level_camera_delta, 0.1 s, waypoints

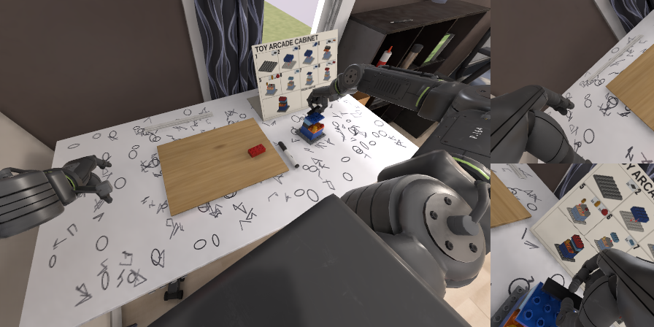R 274 465 590, 0 100 -1, -55 1 84, 4, tips 15 26 91, 16 48 92, 5 38 54, -8 35 48, -18 35 44. L -335 381 216, -7 99 16, 39 17 -90, 81, tips 12 8 104, 20 -86 105, 5 -87 105, -9 -34 55, -18 -33 50. Base. Head -33 55. Camera 1285, 0 82 58, 100 0 0

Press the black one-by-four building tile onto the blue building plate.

R500506500500501501496t501505498i500496497m500500500r500499500l500500500 L500500500500500500500t500500500i500500500m500500500r500500500l500500499 B501500500 E501500
